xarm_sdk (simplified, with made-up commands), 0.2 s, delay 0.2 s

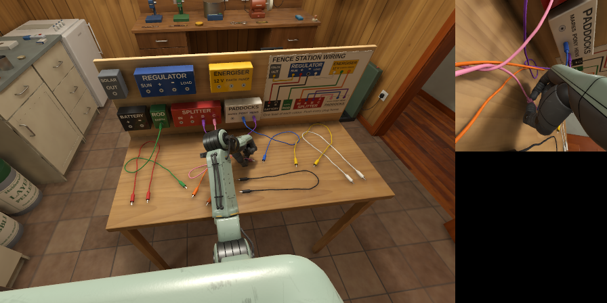R 194 613 15, 46 -18 -87, 37 93 0, 0, tips 22 42 128, 24 69 130, 8 53 81, -14 49 73. Base. Head 83 48. Camera 39 78 682, 8 66 -74, 99 -12 0
arm.set_servo_cartesian([193.8, 613.2, 14.9, -179.9, 29.7, 158.4])
arm.set_gripper_position(0)
arm.move_thumb(22.2, 42.1, 128.4)
arm.move_index(24.4, 69.1, 130.3)
arm.move_middle(8.0, 52.8, 81.3)
arm.move_ring(-13.5, 48.9, 72.5)
base.move(0.0, 0.0, 0.0)
head.move(83.2, 48.0)

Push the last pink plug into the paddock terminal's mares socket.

arm.set_servo_cartesian([193.8, 613.4, 21.7, -179.8, 29.8, 158.4])
arm.set_gripper_position(3)
arm.move_thumb(22.3, 45.1, 127.3)
arm.move_index(24.4, 66.1, 129.1)
arm.move_middle(8.0, 52.8, 78.5)
arm.move_ring(-13.5, 50.4, 69.5)
